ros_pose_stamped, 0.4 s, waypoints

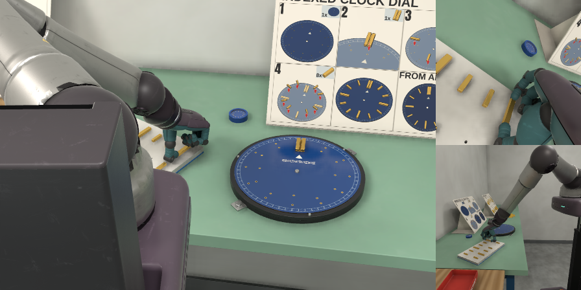R 564 -57 9, 0 0 -100, 81 -59 0, 23, tips 16 21 106, 17 73 107, 6 43 71, -10 40 63, -21 39 57. Base. Camera -539 -171 812, 82 3 -58, 2 -100 -2
pose: {position: {x: 0.5637, y: -0.0565, z: 0.0095}, orientation: {x: 0.891, y: 0.453, z: 0.000, w: 0.000}}
gripper: {position: 0.0225}
thumb: {thumb_x: 0.0163, thumb_y: 0.0207, thumb_z: 0.1064}
index: {index_x: 0.0166, index_y: 0.0729, index_z: 0.1069}
middle: {middle_x: 0.0064, middle_y: 0.0435, middle_z: 0.0709}
ring: {ring_x: -0.0097, ring_y: 0.0399, ring_z: 0.0634}
little: {little_x: -0.0208, little_y: 0.0392, little_z: 0.0567}
base: {forward: 0.0000, left: 0.0000, turn_left: 0.000}

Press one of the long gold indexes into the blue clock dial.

pose: {position: {x: 0.5637, y: -0.0565, z: 0.0135}, orientation: {x: 0.891, y: 0.453, z: 0.000, w: -0.002}}
gripper: {position: 0.0080}
thumb: {thumb_x: 0.0172, thumb_y: 0.0348, thumb_z: 0.1025}
index: {index_x: 0.0185, index_y: 0.0587, index_z: 0.1021}
middle: {middle_x: 0.0064, middle_y: 0.0435, middle_z: 0.0660}
ring: {ring_x: -0.0096, ring_y: 0.0398, ring_z: 0.0585}
little: {little_x: -0.0208, little_y: 0.0392, little_z: 0.0538}
base: {forward: 0.0001, left: -0.0003, turn_left: 0.000}
